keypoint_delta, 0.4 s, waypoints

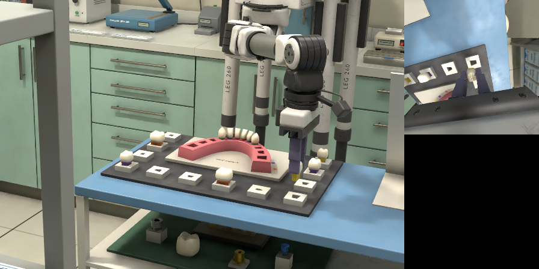R 201 471 1234, 0 100 0, -43 0 -90, 20. Camera 554, 1 32 95, 100 -3 0

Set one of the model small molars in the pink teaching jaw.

R473468591509500486490500515
